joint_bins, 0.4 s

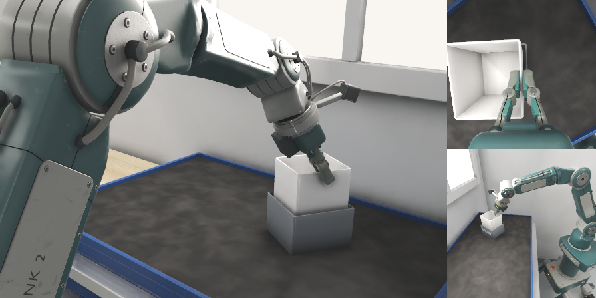R joints 12 25 81 -25 53 53, 611 -196 130, 31 -41 -86, -81 -59 0, 2. Camera -146 -263 407, 91 28 -30, 30 -95 1

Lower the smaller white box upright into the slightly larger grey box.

128 132 140 122 114 137 0
